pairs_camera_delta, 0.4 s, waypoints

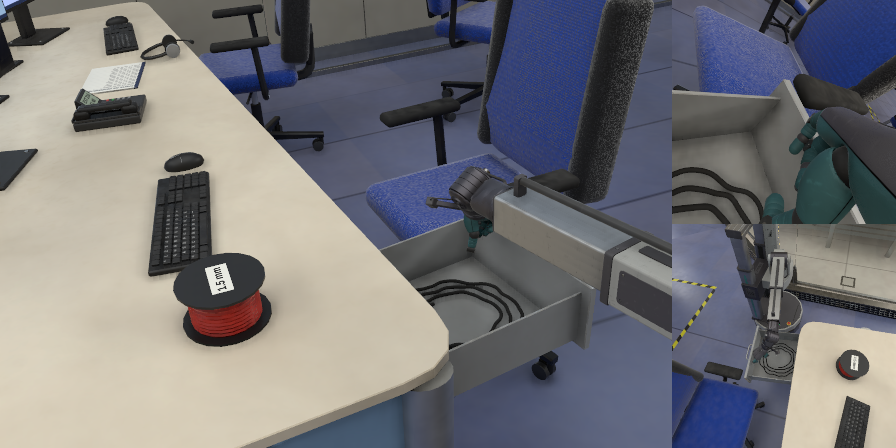R 315 39 1544, 10 84 53, 39 -52 76, 26, tips 16 17 106, 16 79 105, 6 36 87, -8 31 78, -18 32 70. Camera 1555, -9 -85 -52

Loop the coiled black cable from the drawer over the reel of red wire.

position x=-5 y=+116 z=+74 thumb thumb_x=+0 thumb_y=+0 thumb_z=+0 middle middle_x=+0 middle_y=+0 middle_z=-1 ring ring_x=+0 ring_y=+0 ring_z=+0 little little_x=+1 little_y=+0 little_z=+0
